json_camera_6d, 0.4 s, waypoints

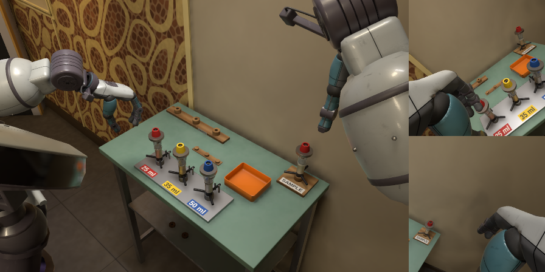R 269 -53 668, 2 77 63, 75 -43 50, 119, tips 21 -13 152, 30 130 154, 6 130 155. L -248 -40 1114, 4 78 63, -76 43 -49, 38, tips 21 -29 153, 34 -87 154, 9 -87 155. Base. Camera 934, -2 -77 -63
{"right": {"position": [0.269, -0.053, 0.668], "rotation": [-0.657, -0.468, 0.592, 0.754, -0.428, 0.498], "gripper": 0.119, "thumb": [0.021, -0.013, 0.152], "index": [0.030, 0.130, 0.154], "middle": [0.006, 0.130, 0.155]}, "left": {"position": [-0.248, -0.040, 1.114], "rotation": [0.649, 0.460, -0.606, -0.760, 0.433, -0.485], "gripper": 0.038, "thumb": [0.021, -0.029, 0.153], "index": [0.034, -0.087, 0.154], "middle": [0.009, -0.087, 0.155]}, "base": [0.000, 0.000, 0.000]}

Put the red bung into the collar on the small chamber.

{"done": true}
